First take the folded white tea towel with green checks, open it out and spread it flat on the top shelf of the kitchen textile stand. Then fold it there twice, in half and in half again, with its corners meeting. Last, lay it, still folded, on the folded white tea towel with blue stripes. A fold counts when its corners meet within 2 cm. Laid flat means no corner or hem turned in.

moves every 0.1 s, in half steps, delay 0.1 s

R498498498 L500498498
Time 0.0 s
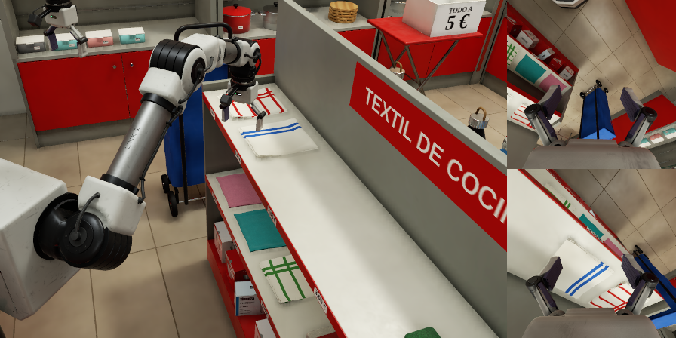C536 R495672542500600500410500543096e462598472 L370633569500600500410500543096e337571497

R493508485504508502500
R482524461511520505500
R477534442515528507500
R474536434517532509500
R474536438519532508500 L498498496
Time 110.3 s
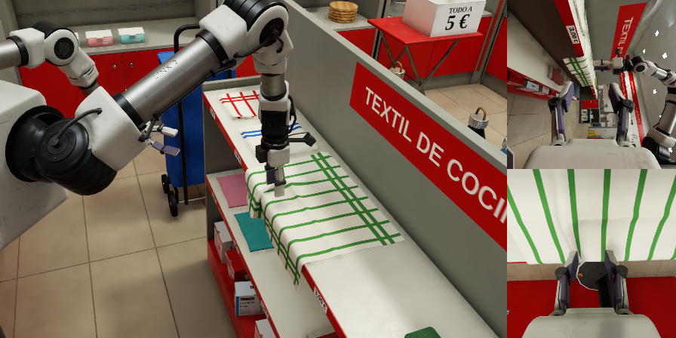C536 R517688493506600500535498406046e498566454 L445687539594505466500401485060e376611532

hold
hold
R496498498
R493498507
R488500517
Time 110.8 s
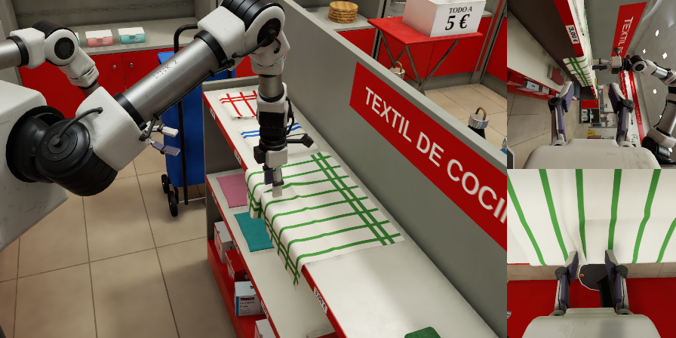C536 R517689494505600501535500406046e498567455 L446687539594505466500401485060e376611532

R484502524502498500500
R486506521
R489508513
R494504505
hold
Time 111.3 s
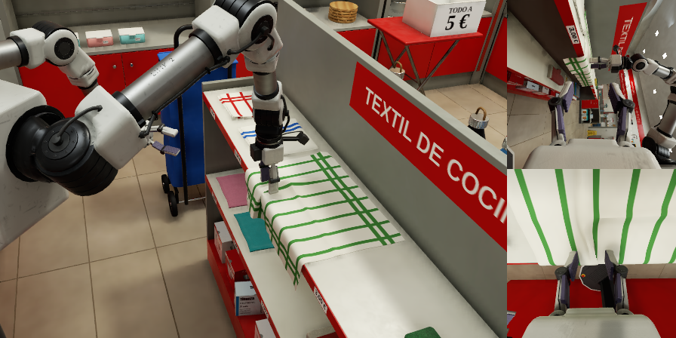C536 R514691499505600502536500407046e494569461 L446687539594505466500401485060e376611532

hold
hold
hold
R498500498
R498502498
R498504498
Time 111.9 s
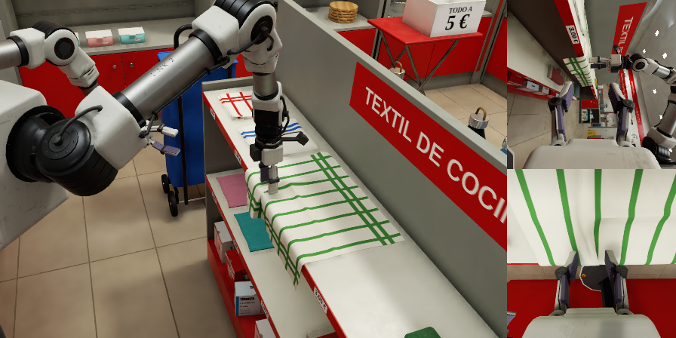C536 R514691499505600502536500407046e494569461 L446687539594505466500401485060e376611532

R496502498
R496502498
R498502498
R498504498
R498502496500500500497
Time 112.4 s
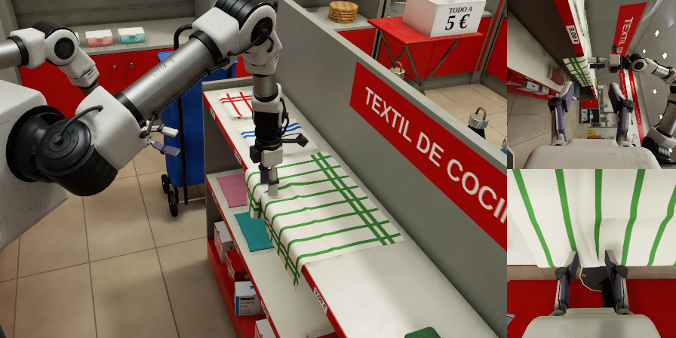C536 R514693499505600502536500407046e495570461 L446687539594505466500401485060e376611532

R498502496
R498498498
hold
hold
hold
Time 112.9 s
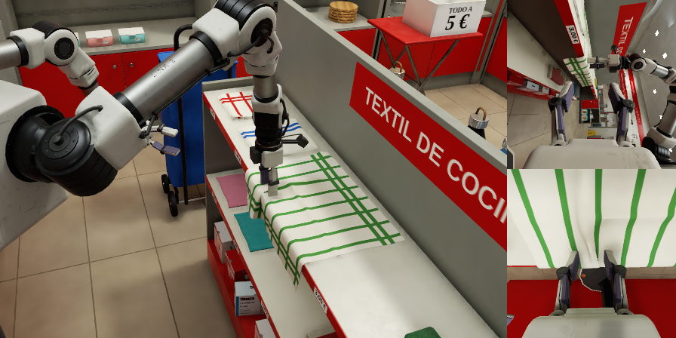C536 R515693499505600502536500407043e495570461 L446687539594505466500401485060e376611532

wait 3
R496498498500502500500
R496500498500502500509
hold
R498502498500500500511
hold
R500502498500500500508
